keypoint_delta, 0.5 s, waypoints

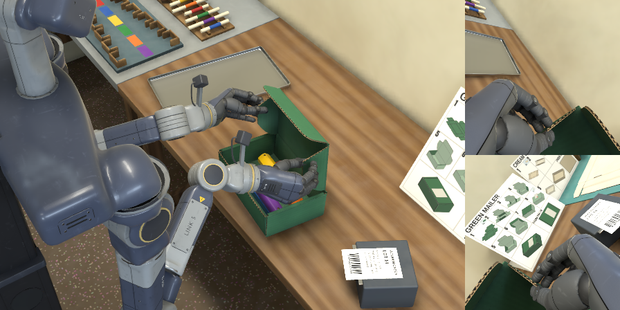R 128 1084 1054, 58 30 76, 76 14 -63, 1, tips 16 39 124, 22 54 125, 4 56 126, -12 53 122, -27 56 109. L 35 1084 1244, 96 29 0, 4 -14 -99, 2, tips 16 -39 123, 21 -56 124, 4 -57 125, -12 -55 122, -27 -55 109. Base. Camera 1259, -2 70 71, 100 3 0

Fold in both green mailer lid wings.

R496498505492501505502503497t500497500i500503500m500503500r500503500l500503500 L501499499498502491498504499t500501500i500498500m500498500r500498500l500498500 B500500500
